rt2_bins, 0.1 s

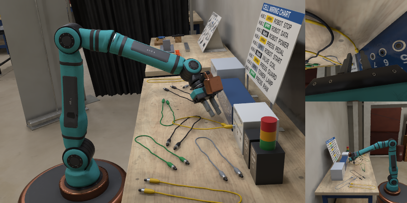R 745 -100 46, 45 -57 -69, 79 62 0, 25. Base. Camera 674 -1350 608, -14 92 -37, 99 12 -8

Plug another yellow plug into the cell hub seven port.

0 130 126 123 128 128 126 196 128 128 128
